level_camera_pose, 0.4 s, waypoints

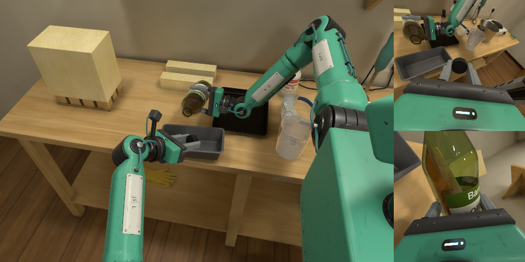R -22 758 869, -96 0 28, 8 -96 28, 80. L -21 639 537, 69 46 56, 67 -13 -73, 36. Camera 893, 0 74 67, 100 1 0
R494689467404500528508404528080 L495660384569546556567487427036

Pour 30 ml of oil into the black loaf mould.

R494690468404500528507403524070 L495660384571542557563497423027
